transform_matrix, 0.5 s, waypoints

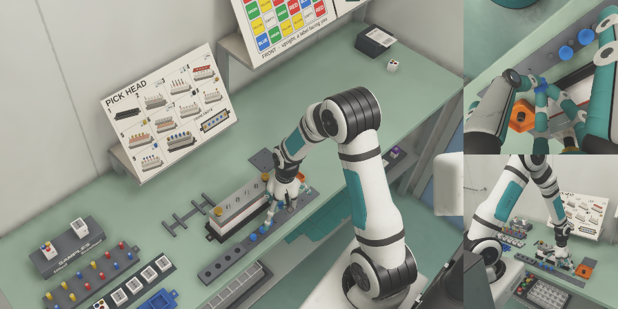R 444 -175 71, 0 0 -100, 99 -14 0, 11, tips 0 -12 145, 100 -32 140, 9 11 145, -7 11 145, -100 -32 140. Camera -5 597 1409, 41 -48 -78, -76 -65 0
matrix: 0.136 0.991 0.000 0.444 0.991 -0.136 -0.001 -0.175 -0.001 0.000 -1.000 0.071; gripper: 0.011; thumb: 0.000 -0.012 0.145; index: 0.100 -0.032 0.140; middle: 0.009 0.011 0.145; ring: -0.007 0.011 0.145; little: -0.100 -0.032 0.140

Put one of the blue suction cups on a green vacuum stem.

matrix: 0.137 0.991 -0.002 0.505 0.991 -0.137 0.000 -0.164 0.000 -0.002 -1.000 0.154; gripper: 0.000; thumb: 0.000 0.007 0.132; index: 0.091 -0.030 0.145; middle: -0.002 -0.003 0.135; ring: 0.002 -0.004 0.134; little: -0.089 -0.029 0.145
